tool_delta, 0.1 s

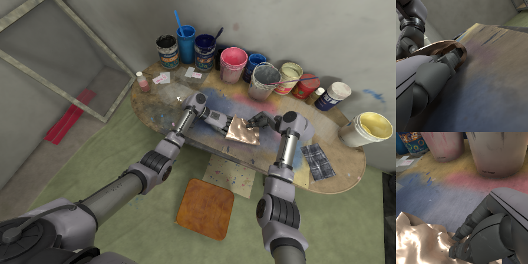R 244 672 356, -74 67 -3, 18 24 95, 0, tips 17 37 126, 21 51 126, 5 46 124, -12 43 56, -28 40 51. L 125 737 341, 36 92 -13, -87 38 32, 27, tips 55 -104 74, 30 -141 100, 5 -152 104, -20 -143 99, -45 -123 84. Base. Camera 1197, 0 91 42, 100 0 0

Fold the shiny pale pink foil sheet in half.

R498499503500500500500t501525490i499485494m500494496r500500500l500500500 L502517486497500501495t500501500i499506505m499504504r500498498l500499500 B500500500
